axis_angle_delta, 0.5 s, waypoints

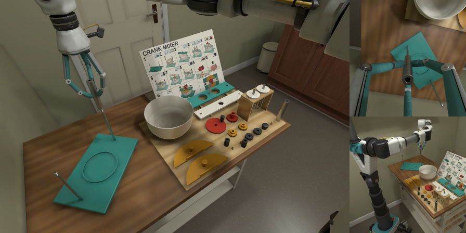R 687 -175 263, 0 3 -100, -66 75 2, 14, tips 0 -13 199, 12 7 199, -12 7 199. Base. Camera 216 132 616, 35 -62 -70, -89 -45 -5

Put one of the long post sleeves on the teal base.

position: 0.0 0.0 -12.8; gripper: 0.0; thumb: 0.1 0.8 -0.3; index: -1.5 -0.8 -0.6; middle: 1.2 -0.4 -0.4
base: 0.0 0.0 0.0
